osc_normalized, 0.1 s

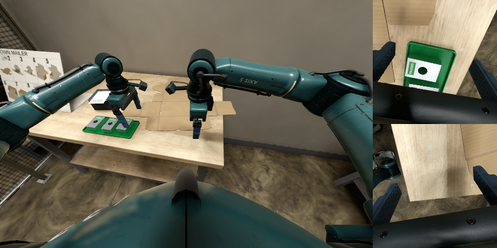R 423 -35 141, 7 1 -100, 100 -3 7, 105. L 502 231 106, -1 -3 -100, -98 17 0, 108. Base. Head 0 47. Camera 109 0 471, 68 0 -73, 0 -100 0

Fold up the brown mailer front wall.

[-0.001, 0.004, 0.004, 0.000, 0.000, 0.000, -0.18, 0.001, 0.004, -0.122, 0.000, 0.000, 0.000, -0.23, 0.000, 0.000, 0.000, 0.000, 0.000]
